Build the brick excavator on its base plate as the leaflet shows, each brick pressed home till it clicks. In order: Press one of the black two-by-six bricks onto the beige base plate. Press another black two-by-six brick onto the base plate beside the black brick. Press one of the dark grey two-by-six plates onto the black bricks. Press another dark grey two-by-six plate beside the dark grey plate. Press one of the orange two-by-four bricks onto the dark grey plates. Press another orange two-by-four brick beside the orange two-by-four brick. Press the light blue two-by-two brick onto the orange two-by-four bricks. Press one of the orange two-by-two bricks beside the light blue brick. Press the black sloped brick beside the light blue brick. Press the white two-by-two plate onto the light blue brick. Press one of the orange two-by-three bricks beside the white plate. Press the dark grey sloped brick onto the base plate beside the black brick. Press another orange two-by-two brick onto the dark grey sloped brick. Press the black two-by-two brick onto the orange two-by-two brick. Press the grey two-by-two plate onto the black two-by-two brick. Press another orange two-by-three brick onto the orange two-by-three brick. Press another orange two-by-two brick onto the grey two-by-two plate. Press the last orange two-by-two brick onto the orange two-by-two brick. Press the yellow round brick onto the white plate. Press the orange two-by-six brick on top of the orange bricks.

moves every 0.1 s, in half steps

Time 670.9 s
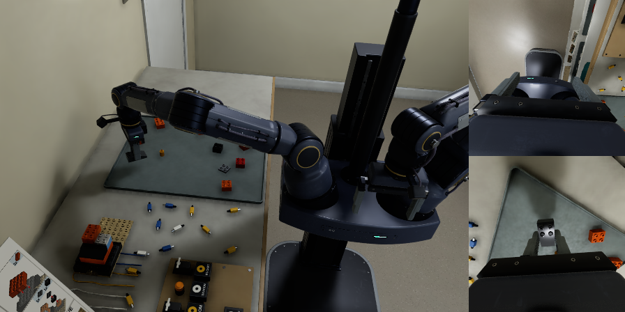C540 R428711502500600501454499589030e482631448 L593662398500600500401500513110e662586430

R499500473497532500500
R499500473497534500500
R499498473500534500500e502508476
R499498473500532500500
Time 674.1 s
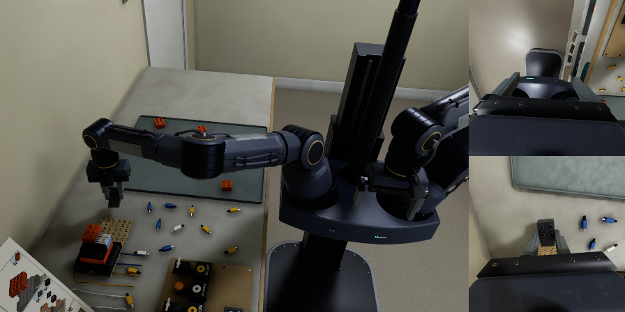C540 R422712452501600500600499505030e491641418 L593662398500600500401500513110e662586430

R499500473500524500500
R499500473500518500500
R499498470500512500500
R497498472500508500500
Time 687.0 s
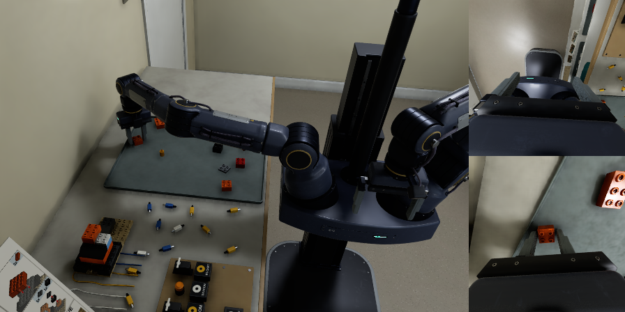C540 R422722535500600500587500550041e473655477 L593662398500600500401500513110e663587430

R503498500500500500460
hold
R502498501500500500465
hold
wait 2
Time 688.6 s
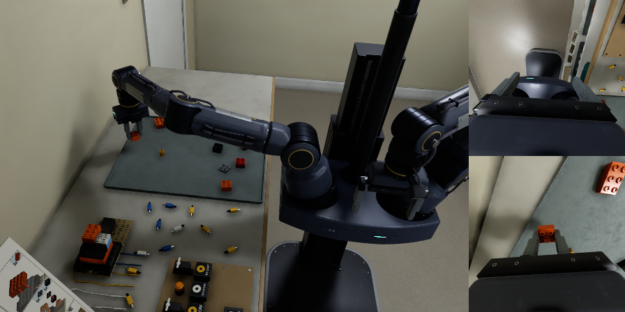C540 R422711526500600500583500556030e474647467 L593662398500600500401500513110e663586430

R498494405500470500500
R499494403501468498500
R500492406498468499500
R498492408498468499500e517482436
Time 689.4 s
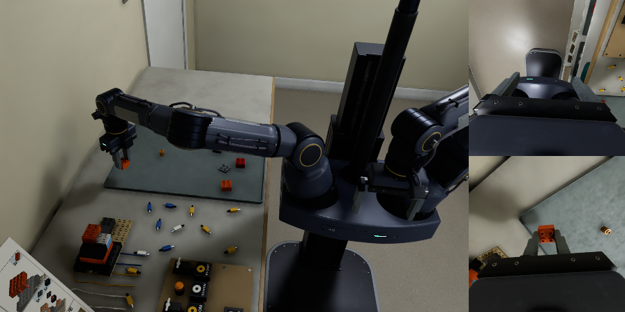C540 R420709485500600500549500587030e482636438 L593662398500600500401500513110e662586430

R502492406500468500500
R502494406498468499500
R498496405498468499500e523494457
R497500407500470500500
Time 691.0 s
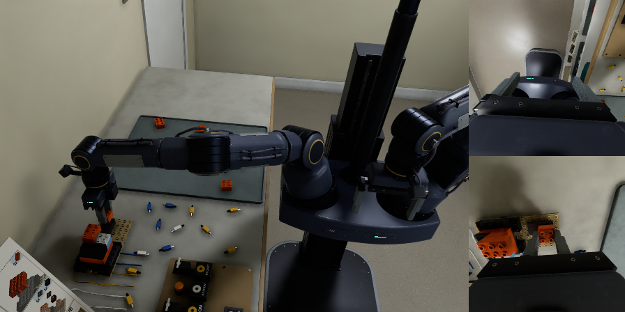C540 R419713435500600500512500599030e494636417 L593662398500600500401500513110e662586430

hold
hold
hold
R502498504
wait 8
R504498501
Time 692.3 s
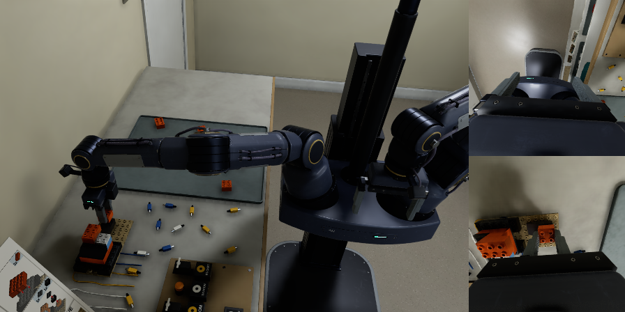C540 R419713435500600500512500599030e494636417 L593662398500600500401500513110e662586430

R504500501
R504502501
R504504498500498500500
R504504498
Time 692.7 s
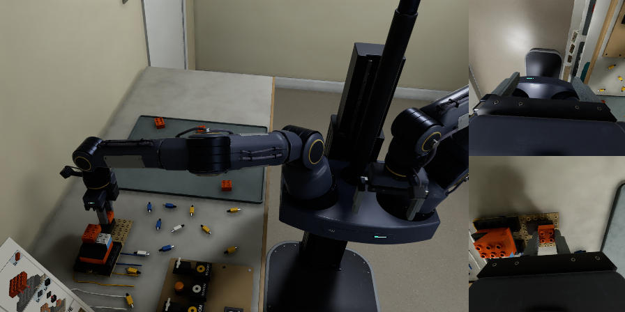C540 R420714435501600500512500599030e494636416 L593662398500600500401500513110e662586430

R503504500
hold
R503502503
hold
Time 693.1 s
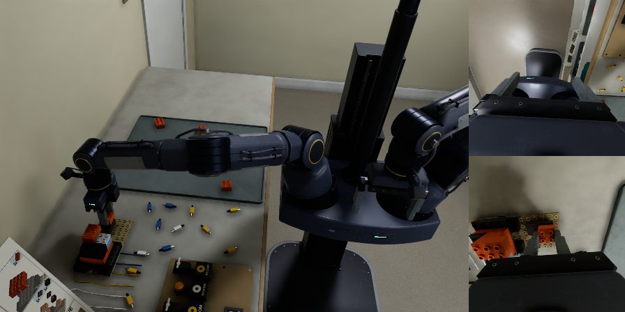C540 R420715435501600500511500599030e494637416 L593662398500600500401500513110e662586430

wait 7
R502498501
R500500500
hold
R502500501
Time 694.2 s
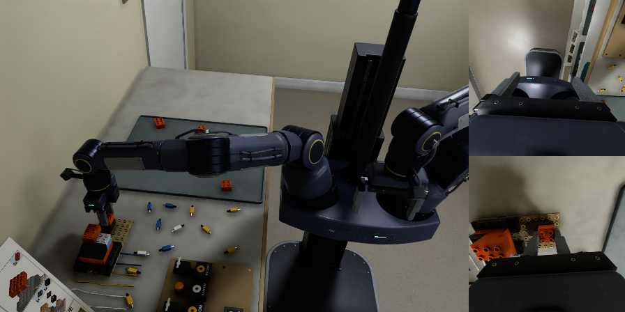C540 R420716434501600500511500599030e494637416 L593662398500600500401500513110e662586430

R502500501
R502500501
R502500501
R502502501
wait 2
R502504501
R502508501
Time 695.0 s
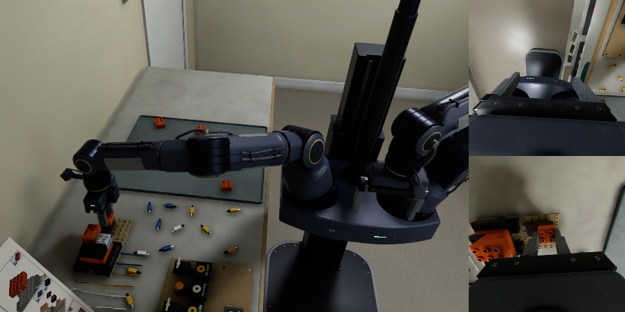C540 R420716434500600500512500599030e494638416 L593662398500600500401500513110e662586430

R502512501
R502512501
R502510501
R502512501
R502514501
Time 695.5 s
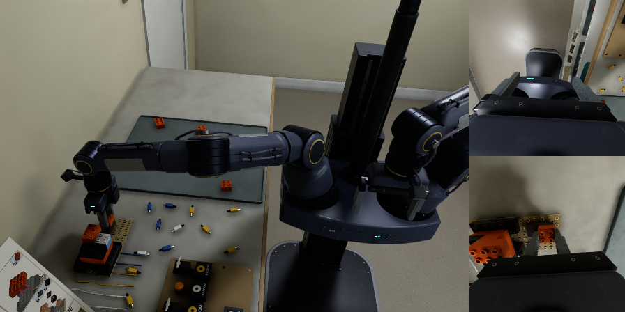C540 R420717434500600500511500599030e493638416 L593662398500600500401500513110e662586430

R502516501
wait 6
R502514501
R502508501
R502504501
R502500501
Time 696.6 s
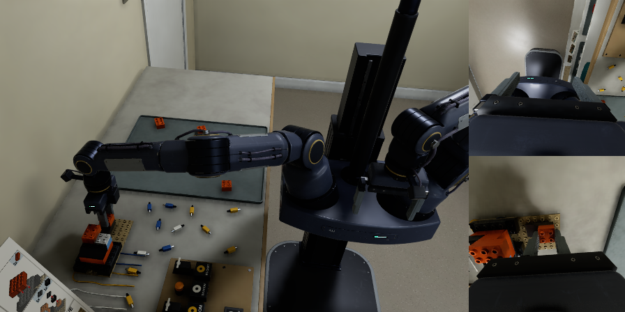C540 R420717434500600500511500599030e493638416 L593662398500600500401500513110e662586430

hold
R502498501
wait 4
R503498503500500500515
R503498503500500500511
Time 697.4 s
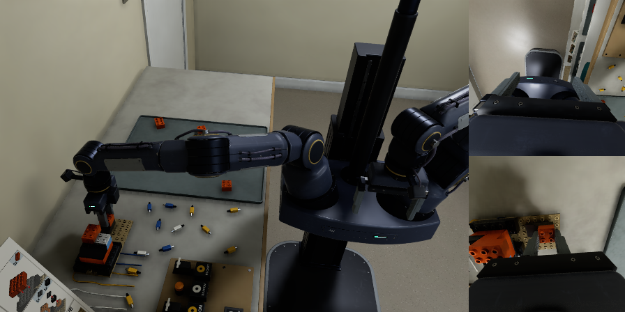C540 R420717434500600500511500599030e494638416 L593662398500600500401500513110e662586430

hold
hold
hold
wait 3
R502492501
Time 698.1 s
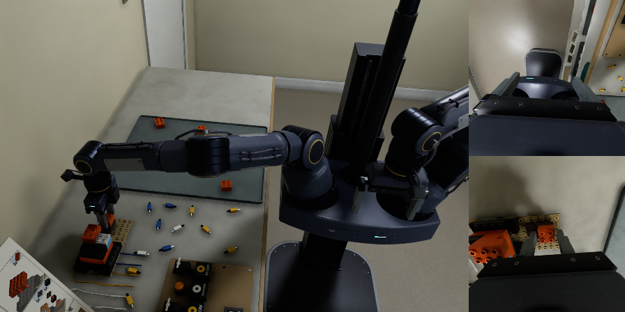C540 R420717435501600500511500599041e494638416 L593662398500600500401500513110e662586430

R502482501
R502466501
R506458505
R524458525
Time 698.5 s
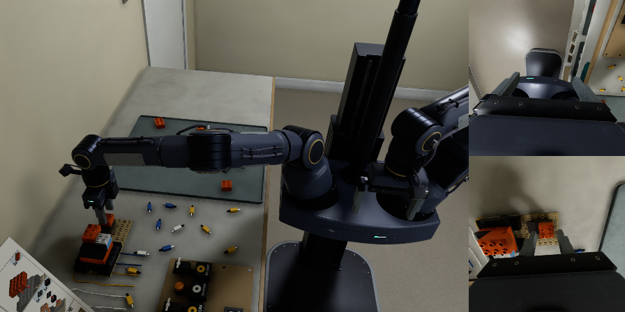C540 R420711435500600500511500599041e495634417 L593662398500600500401500513110e662586430

R543468548
R556482567e524458502
R563494575
R566498578500502500500
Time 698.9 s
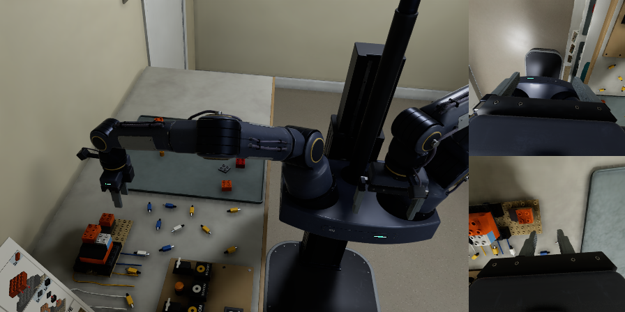C540 R431707447500600500511500599041e500625418 L593662398500600500401500513110e662586430

R566500578e517466514
R564500579500502500500
R567502582500504500500
R567502582e506474524
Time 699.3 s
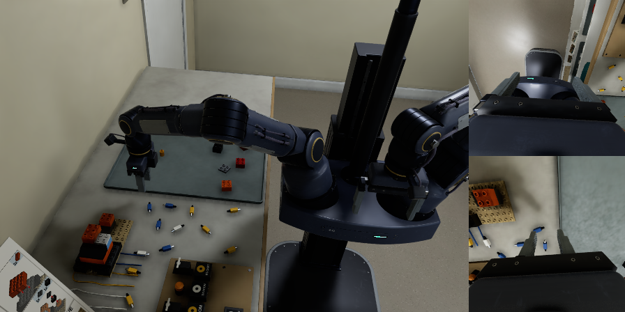C540 R443707462500600500513500599041e503617423 L593662398500600500401500513110e662586430

R567502579501504498500
R566500580501504498500
R563498578500504500504
R564500579500504500500e496482536
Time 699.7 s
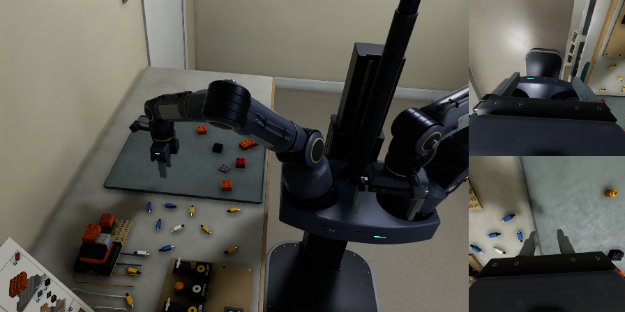C540 R458708481500600500516500599041e503611430 L593662398500600500401500513110e662586430

R566502578501506498500
R567502579501506498497
R570500579
R569500580500504500500e490486549
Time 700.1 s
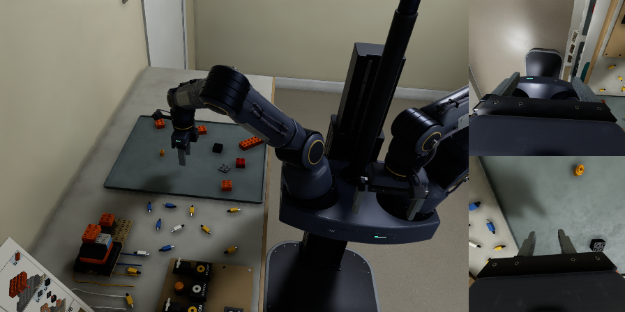C540 R472709497500600500519500598045e502608439 L593662398500600500401500513110e662586430

R569500580
R564502576500504500500
R564506576500504500500e478504555
R559512572503504500500
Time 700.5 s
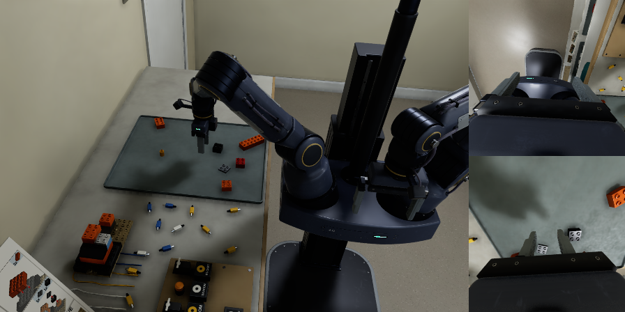C540 R484709512500600499522501598042e499607451 L593662398500600500401500513110e662586430

R553518565503504500500
R545518553500504500500
R535514542
R524508528
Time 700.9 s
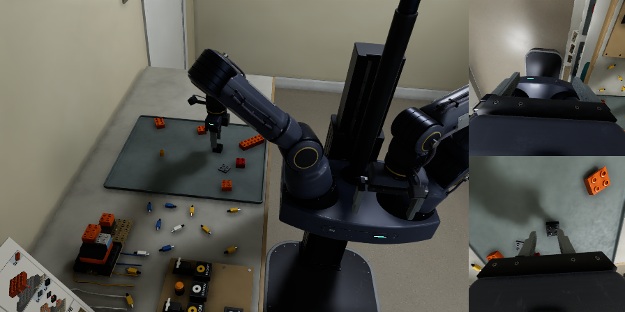C540 R495713525500600500525500597042e494611461 L593662398500600500401500513110e662586430

R514504517
R508502509
hold
hold
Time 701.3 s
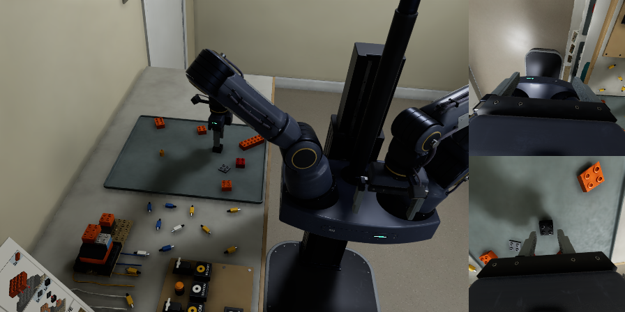C540 R497714528500600500525500597042e493612464 L593662398500600500401500513110e662586430

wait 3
R501500498
hold
R501498498
hold
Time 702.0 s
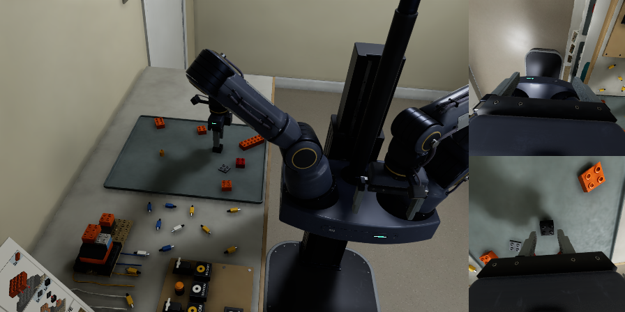C540 R497714527500600500524500597042e493612463 L593662398500600500401500513110e662586430

hold
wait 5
R502502501
R502504501
R500510503
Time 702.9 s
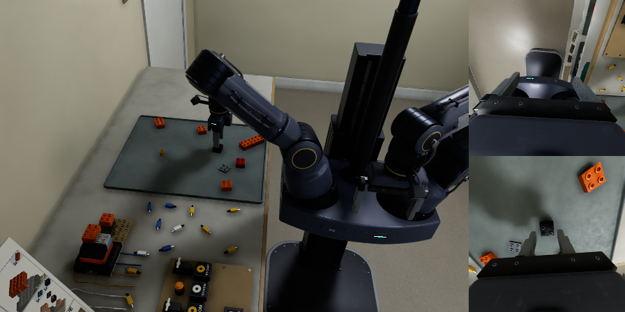C540 R497715528500600500525500597042e492612463 L593662398500600500401500513110e662586430

R500514503e484518500
R500520503501500498500
R500524503
R502524501
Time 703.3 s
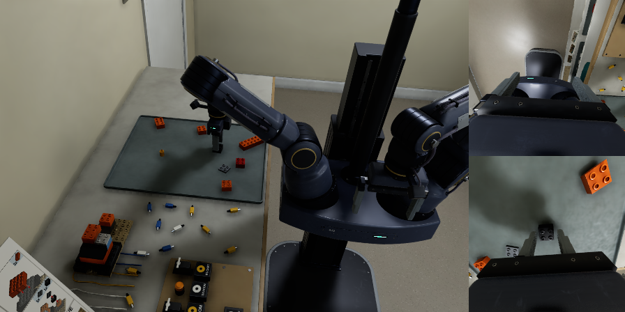C540 R496719528501600501525499597042e489616464 L593662398500600500401500513110e662586430

R502520501
R502512501
R500506500
hold
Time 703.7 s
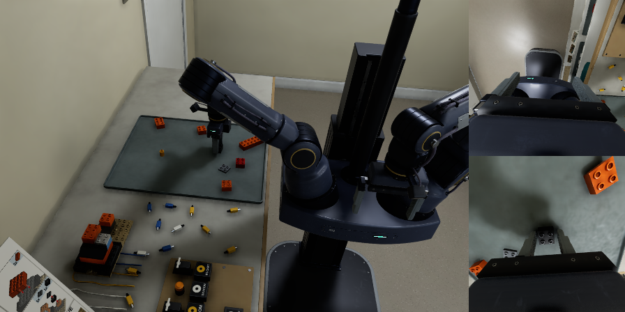C540 R496722528501600501525499597042e488618465 L593662398500600500401500513110e662586430

R503500500
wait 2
R502498501500500500460
R502498501500500500460
R501498498500500500460
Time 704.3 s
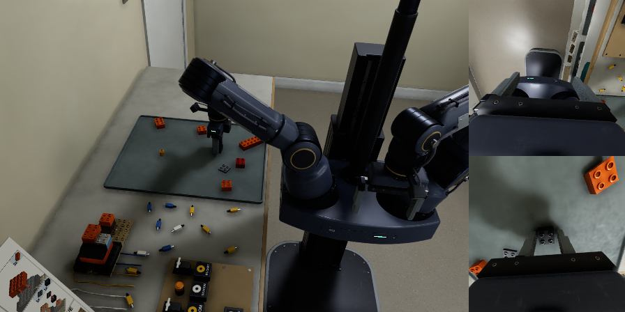C540 R496722528501600501525499597042e488618465 L593662398500600500401500513110e662586430

hold
R502500501499500502464
hold
hold
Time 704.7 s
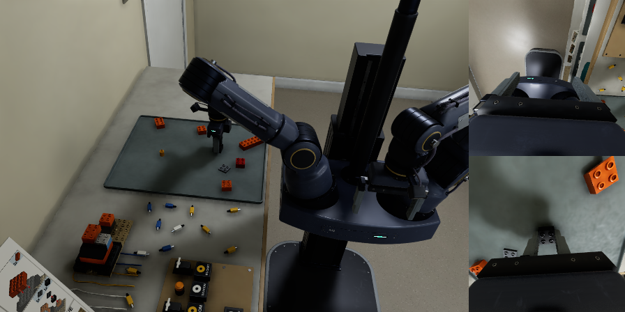C540 R496722528501600500525500597030e488618466 L593662398500600500401500513110e662586430

hold
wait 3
R500492500
R500484500
R500468500
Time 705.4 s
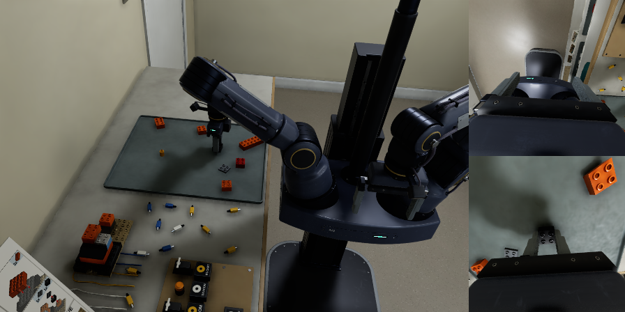C540 R496721528500600500525500597030e488617465 L593662398500600500401500513110e662586430

R498454496
R482454478
R464462455
R450476435501498498500e528476438
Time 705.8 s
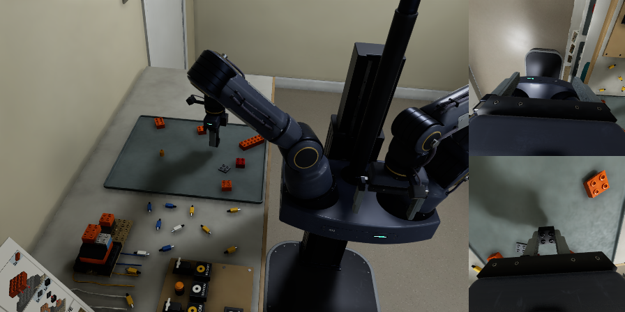C540 R492712523500600500525500597030e495610459 L593662398500600500401500513110e662586430

R440484425500496500500
R437488419500496500500e524490437
R439488423499496502500
R437492422499496502500
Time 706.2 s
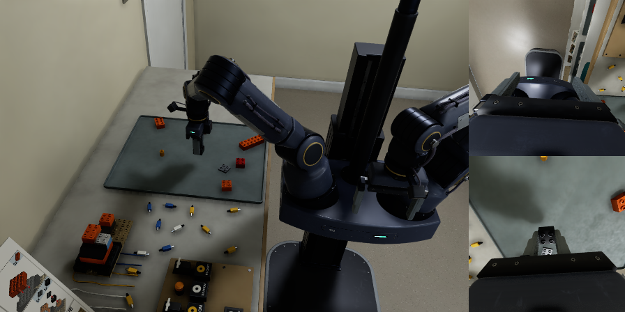C540 R478709507501600501522499598030e500607445 L593662398500600500401500513110e662586430

R439494423500496500500e513508446
R437492422500496500500
R436488421499496502500e511514449
R437486422499496502500
